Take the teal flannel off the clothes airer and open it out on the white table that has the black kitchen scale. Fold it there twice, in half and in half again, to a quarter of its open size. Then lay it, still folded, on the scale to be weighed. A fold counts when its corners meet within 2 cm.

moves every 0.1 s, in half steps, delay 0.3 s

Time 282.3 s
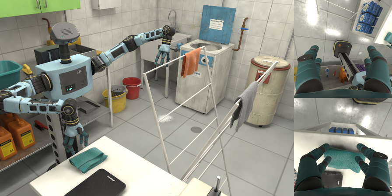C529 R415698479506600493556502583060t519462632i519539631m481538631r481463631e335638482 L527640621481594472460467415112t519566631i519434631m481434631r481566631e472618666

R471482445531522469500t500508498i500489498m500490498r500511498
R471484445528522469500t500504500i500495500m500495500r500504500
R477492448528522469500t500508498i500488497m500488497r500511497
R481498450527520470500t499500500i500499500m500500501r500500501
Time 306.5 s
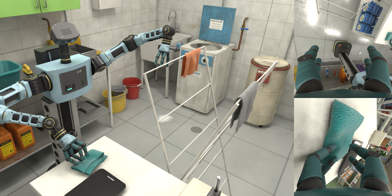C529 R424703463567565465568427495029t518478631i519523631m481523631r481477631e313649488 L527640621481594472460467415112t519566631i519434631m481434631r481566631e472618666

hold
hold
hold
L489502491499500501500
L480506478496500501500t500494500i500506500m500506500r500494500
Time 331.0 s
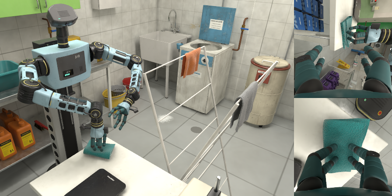C529 R441706490500600499505501600024t519480631i519520631m481520631r481480631e369625487 L457697533456541420481409464099t519558631i519442631m481442631r481558631e480648649

R494500514500452500500
R492502512500452500500
R492502515500450500500t500499500i500502501
R490502515501450501500
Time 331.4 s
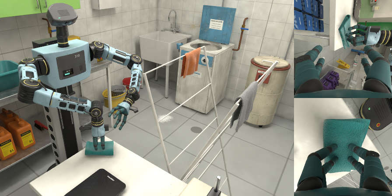C529 R441706492501600499480501598024t518480631i519520631m481520631r481480631e369625487 L457697533456541420481409464099t519558631i519442631m481442631r481558631e480648649

R490502515501448501500t501499500r500501499
R485502516500450500500e499496499
R481502520500450500500m500502500
R475502523500452500500
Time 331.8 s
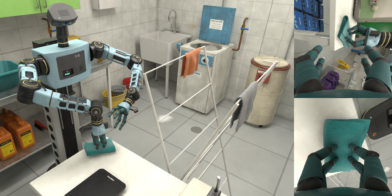C529 R440706494501600500451501587024t518480631i519520631m481520631r481480631e368626486 L457697533456541420481409464099t519558631i519442631m481442631r481558631e480648649

R472500523500456500500t500499501
R477498519500466500500m500502500
R483492513500478500500t500500501i500502500r500500501
R490476507
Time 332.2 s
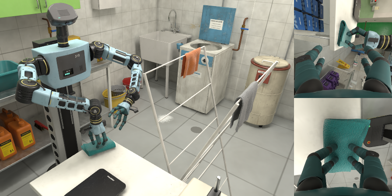C529 R438706497501600500431501573024t519480631i519520632m481520631r481481630e366625486 L457697533456541420481409464099t519558631i519442631m481442631r481558631e479648649

R496458504
R497452503i500501500m500501500
R499456501t500500499i500499500m500499500r500499500
R499472501
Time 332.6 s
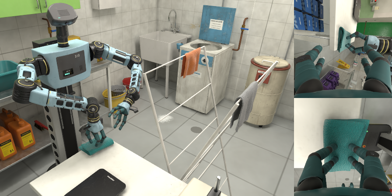C529 R435705499501600500421501561025t519480632i519521631m481521631r481480631e364624485 L457697533456541420481409464099t519558631i519442631m481442631r481558631e479648649

hold
R499494501
hold
hold
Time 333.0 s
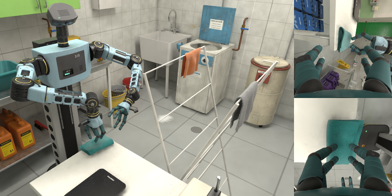C529 R435698499501600500421501561025t519480631i519521631m481521631r481480631e362621484 L457697533456541420481409464099t519558631i519442631m481442631r481558631e479648649

hold
R499500501499500499500 L494502503499502499500t500488500i500512500m500511500r500488500
R500500503496500496500 L490504504497502500500
R501500504493500493500 L483510508497504500500t500489500i500512500m500511500r500489500
R503500506492500488500 L478512512497506503500t500489500i500512500m500510500r500489500
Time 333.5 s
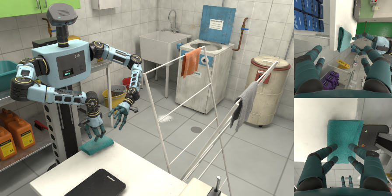C529 R435697499501600500421501561025t519480631i519521631m481520631r481480631e362621484 L457697533456541420481409464099t519558631i519443631m481443631r481557631e479648649

R504500507491500487500 L473516515497508503500t500489500i500512500m500511500r500488500
R504500507491500487500e497492500 L470518514496508504500t500489500i500512500m500511500r500489500
R505498506489502485500 L467520514494510503500t500489500i500512500m500511500r500488500
R505498506489502485500 L467520514494510503500t500488500i500512500m500511500r500488500
